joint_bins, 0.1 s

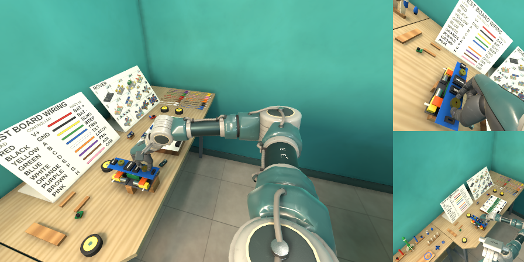R joints 73 78 -82 109 69 -48 24, 529 -312 877, -1 0 -100, 97 23 -1, 9, tips 15 30 124, 15 64 125, 7 44 63, -10 41 57, -22 41 52. Torso joints 645. Base. Head -53 37. Camera 105 -75 1381, 48 -64 -60, -80 -60 0

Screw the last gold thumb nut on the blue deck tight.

126 123 130 134 106 106 173 0 128 128 128 128 128 128 128 128 128 128 128 128 128 128 128 128 128 128 128 128 128
